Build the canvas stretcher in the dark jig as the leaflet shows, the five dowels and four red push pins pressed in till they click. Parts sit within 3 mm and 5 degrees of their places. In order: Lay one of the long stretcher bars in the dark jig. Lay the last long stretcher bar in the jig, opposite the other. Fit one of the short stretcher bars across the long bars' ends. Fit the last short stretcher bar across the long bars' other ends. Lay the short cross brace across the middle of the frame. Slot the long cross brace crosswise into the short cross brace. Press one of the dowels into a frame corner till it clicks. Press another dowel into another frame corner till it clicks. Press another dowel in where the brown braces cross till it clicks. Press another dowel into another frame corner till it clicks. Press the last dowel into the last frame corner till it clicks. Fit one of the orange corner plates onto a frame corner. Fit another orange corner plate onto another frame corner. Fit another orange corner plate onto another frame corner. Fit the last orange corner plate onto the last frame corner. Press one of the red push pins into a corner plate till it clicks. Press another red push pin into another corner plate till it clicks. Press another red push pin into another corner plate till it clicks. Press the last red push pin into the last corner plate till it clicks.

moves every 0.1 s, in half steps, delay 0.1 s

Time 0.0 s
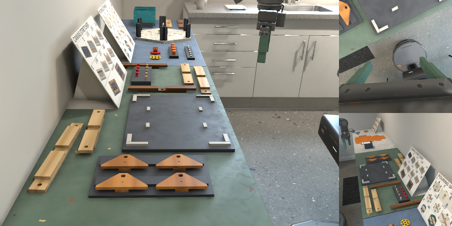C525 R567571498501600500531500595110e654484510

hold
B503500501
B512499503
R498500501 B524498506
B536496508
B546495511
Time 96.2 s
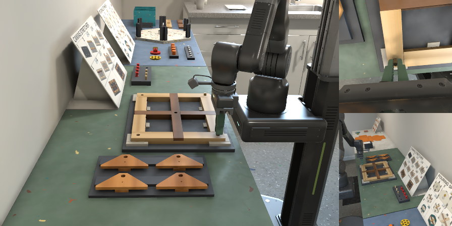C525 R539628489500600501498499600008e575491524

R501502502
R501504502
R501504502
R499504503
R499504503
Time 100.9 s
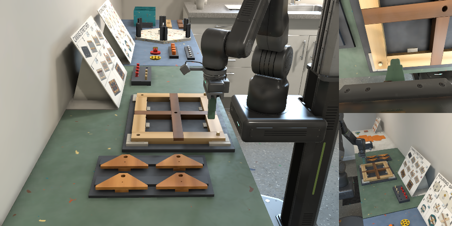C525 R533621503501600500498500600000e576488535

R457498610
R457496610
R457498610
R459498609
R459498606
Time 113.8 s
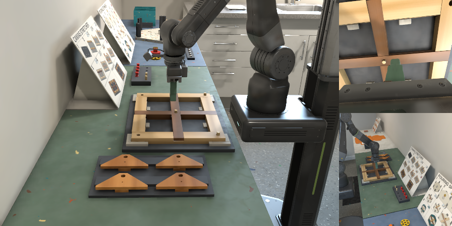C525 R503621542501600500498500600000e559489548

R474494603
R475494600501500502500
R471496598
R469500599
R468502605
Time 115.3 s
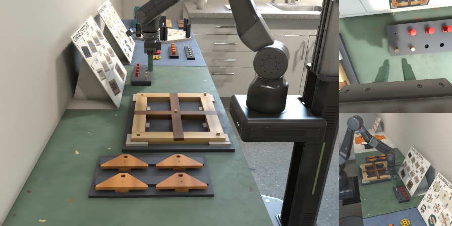C525 R480621622501600500498500600028e537502584

R486498544
R495496521
hold
hold
hold
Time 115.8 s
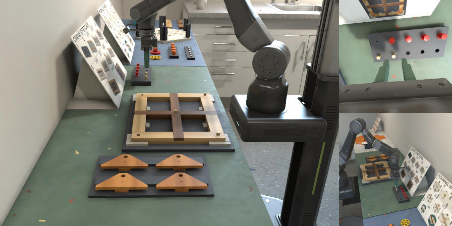C525 R478621631501600500497500600028e535504587

hold
hold
R502498496
hold
R502498496
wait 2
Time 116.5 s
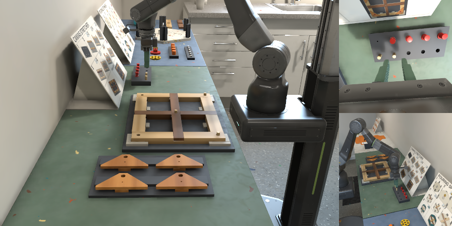C525 R478621630501600500498500600028e535504587

R499516496
R497534492
R498540494
R501532497
R501524497
R498514497
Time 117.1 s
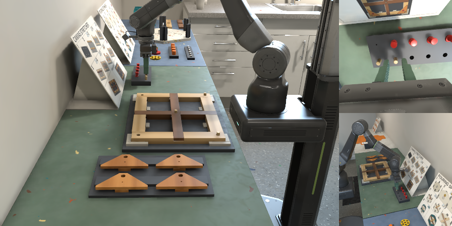C525 R477629629501600500498500600028e530507588

R501506497
hold
hold
R502498499500500500472
hold
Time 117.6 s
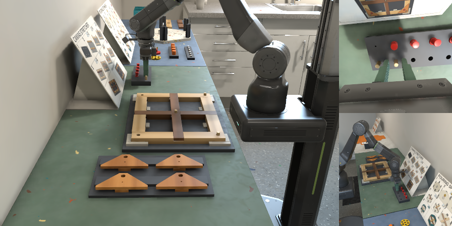C525 R477631629501600500498500600028e530508588

hold
hold
hold
hold
R502494499
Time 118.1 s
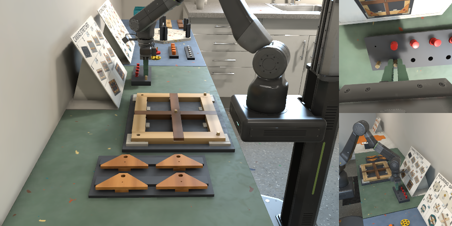C525 R477631629501600500498500600008e530508589

R502468499
R503442493
R503432462
R503442427
R504462404
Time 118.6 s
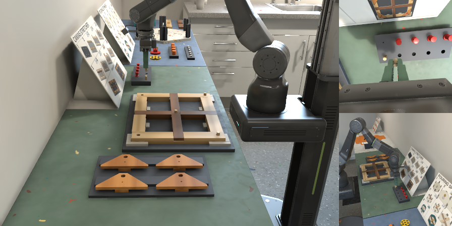C525 R477618622500600500497500600008e537501582

R505484395
R502496391
R501498390
R500498388
R500496388
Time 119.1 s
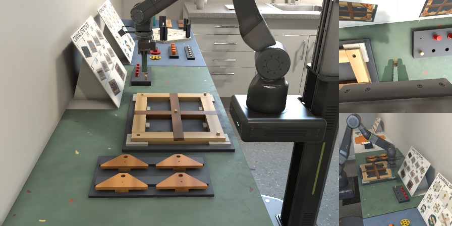C525 R477616593501600501498499600008e542496568

R502496394
R500500402
R500506420
R501512438
R503518462
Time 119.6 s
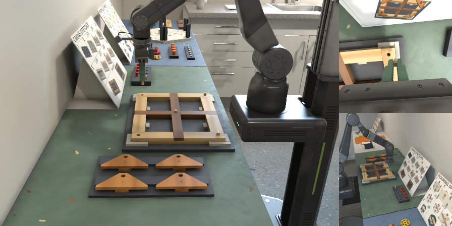C525 R476617570501600501498499600008e543495558

R502520479
R503512491
hold
hold
hold
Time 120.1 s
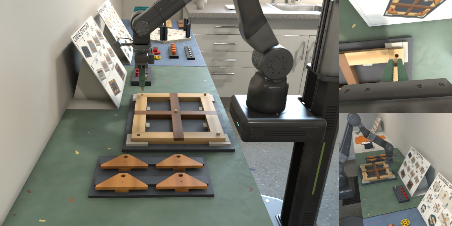C525 R477620566501600500498500600008e541496556

hold
hold
R501500502
hold
R501498502
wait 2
R503500501
R501506502
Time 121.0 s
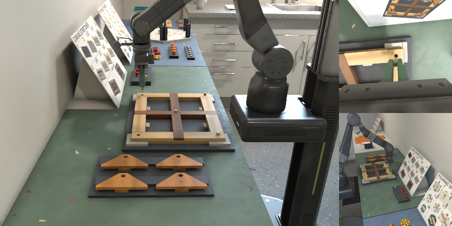C525 R476620567501600500498500600008e541496557

R498518504
R497526502
R498524501
R503520501
R503516501
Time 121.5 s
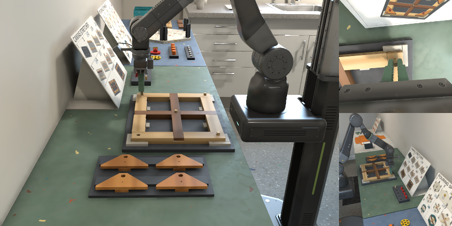C525 R476626567501600500497500600008e537499556

R503516501
hold
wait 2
R503498501500500500514
R503498501500500500506
hold
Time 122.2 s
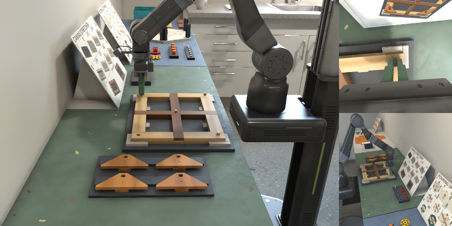C525 R476628567501600500498500600008e536499556

hold
hold
hold
R503492501
R504478502
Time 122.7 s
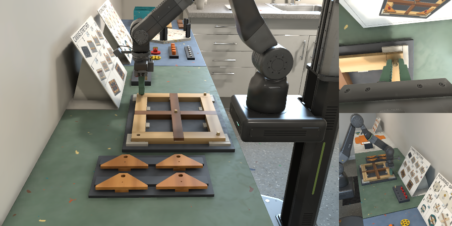C525 R476628567501600500498500600014e536499556

R506474501500500500485
hold
hold
R500500500
R500502500
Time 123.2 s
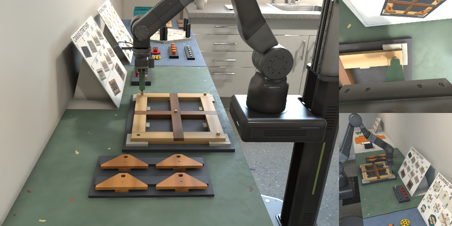C525 R476624568501600500498500600000e539498557

R503510501
R503514501
R503516501
R503516501
R502518499
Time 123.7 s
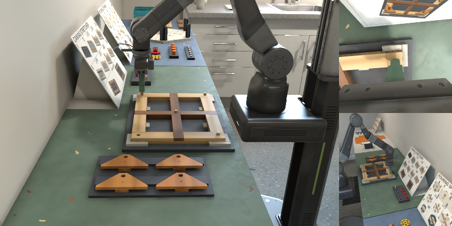C525 R476626568500600500497500600000e537499557

R502516499
hold
hold
R505486511
R506464530
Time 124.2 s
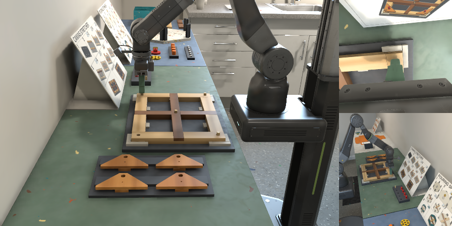C525 R476627568501600500497500600000e537499557

R504458565
R502470594500500500528
R502484608
R505492609
R505496609
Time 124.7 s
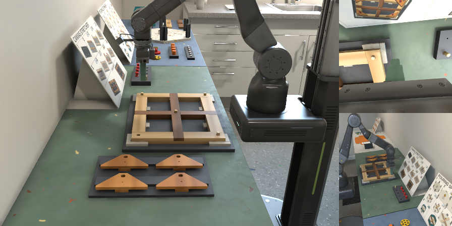C525 R477620586501600500497500600000e540497565

R504500604
R501502597503500501500
R502502587
R503500568
R504498548
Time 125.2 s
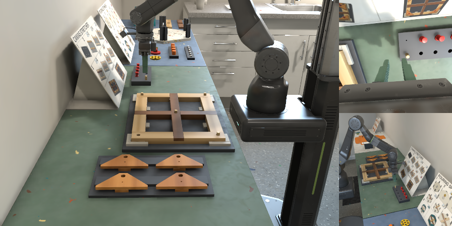C525 R477620614501600500497500600028e537501580

R503498525
hold
hold
hold
hold
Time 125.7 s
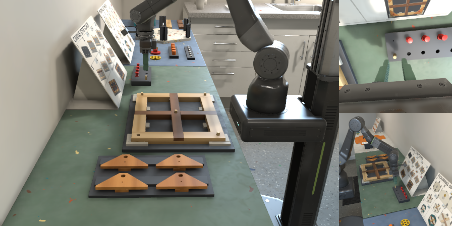C525 R477620619501600500497500600028e536501581

hold
hold
R502498496
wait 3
R502516499
R501534497
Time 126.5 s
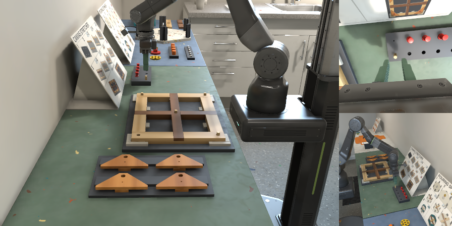C525 R477620619501600501497499600028e536501581

R501540497
R501534497
R502526499
R500518500
hold
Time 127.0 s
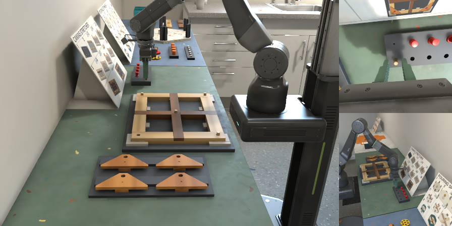C525 R477629619501600501497500600028e531505583

R502502499
hold
R502498499500500500472
hold
hold
hold
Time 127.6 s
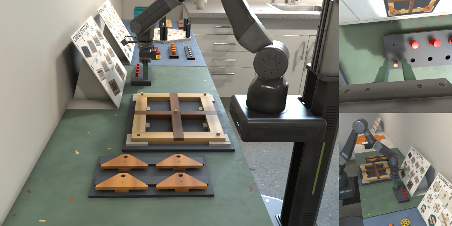C525 R477631619501600500497500600026e531506583

hold
hold
R501484497
R501456497
R502436479
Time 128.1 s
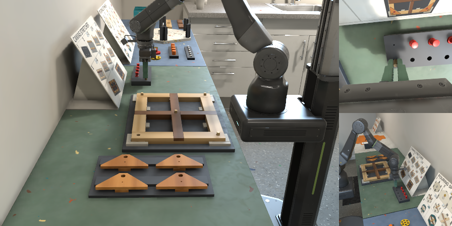C525 R477628619501600500497500600008e531505583

R504434446
R505450416
R508472399
R507488391
R505492385
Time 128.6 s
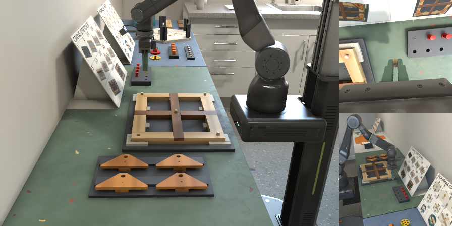C525 R478616600501600501497499600008e540497573

R503494386
R504500390
R505504395
R503504396
R503502396
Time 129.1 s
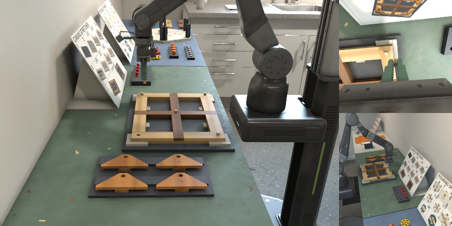C525 R478616568501600501497499600008e545494557

R505502395
R505502395
R505500395
R502498394
R501500390
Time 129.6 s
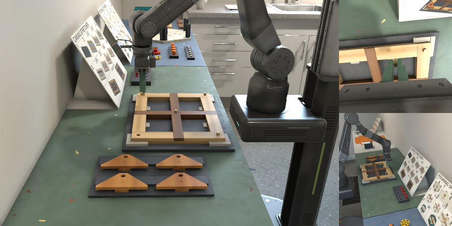C525 R478617540501600501498499600008e546495545

R500502388
R499500386
R500500391
R503498396
R504500400
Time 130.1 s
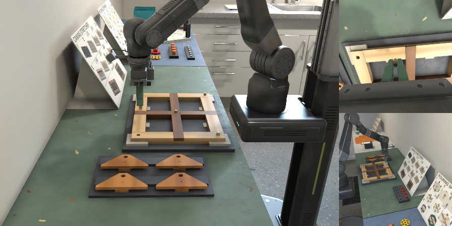C525 R478617513501600501497499600008e545498535

R504502404
R502506416
R501508428
R502512447
R504514468
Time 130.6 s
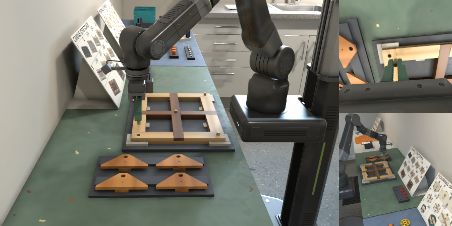C525 R478619489501600501497499600008e544503521

R504512485
hold
hold
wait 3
R501498504
R502498506
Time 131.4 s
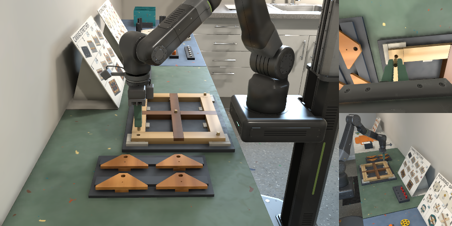C525 R479621487501600501497499600008e543504520

hold
hold
hold
R499508503
R498518504
R498522504
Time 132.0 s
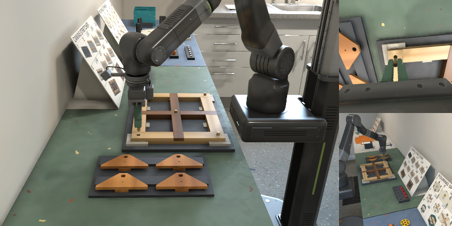C525 R478623487501600501497499600008e542505519

R501518502
R502514503
R502512503
hold
R502510503500500500500
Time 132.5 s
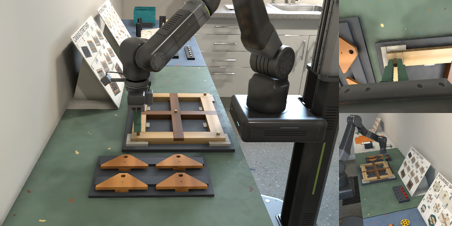C525 R478626487501600500497500600008e541506518

hold
R502498503
R502498503500500500515
R502498503500500500506
hold
hold
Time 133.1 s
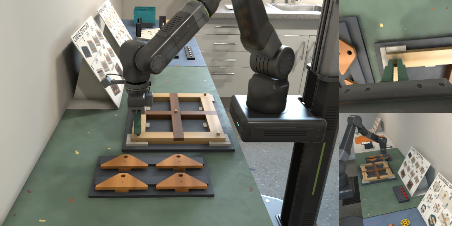C525 R478627488501600500497500600023e541507518

R501496502
R503484501
R506472501
R504476502
hold
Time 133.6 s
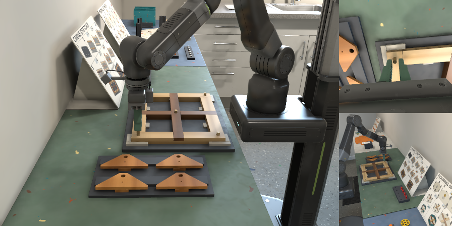C525 R479623488501600500497500600014e542505519

hold
R501498502500500500485
hold
R504498502
hold
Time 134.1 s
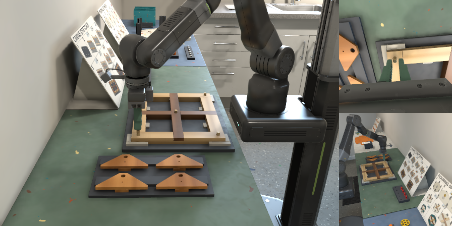C525 R479623488501600500497500600002e542505519

hold
hold
R501500502
R502508503
R502516503
R502518503
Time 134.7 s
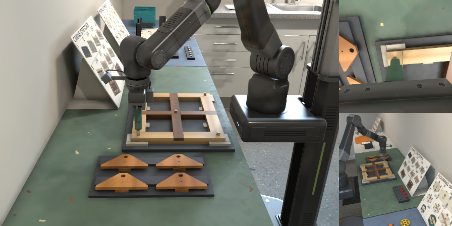C525 R479625488501600501497500600000e542506519

R501516502
R503516501
R503518501
hold
hold
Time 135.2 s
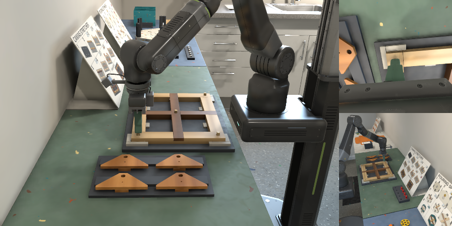C525 R479627488500600500497500600000e541507518

R501486487
R499464467
R495462433
R493476405500500500540
R492490391500498500540
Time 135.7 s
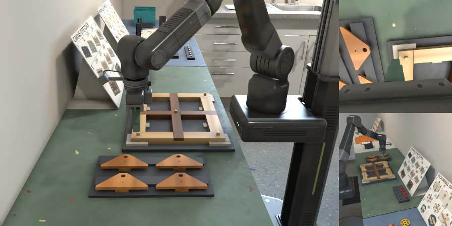C525 R477622474501600501497499600000e542509513

R491494389498498501540
R491496389498500501540
R491498389500500500540
R491502396500500500526
R491504409
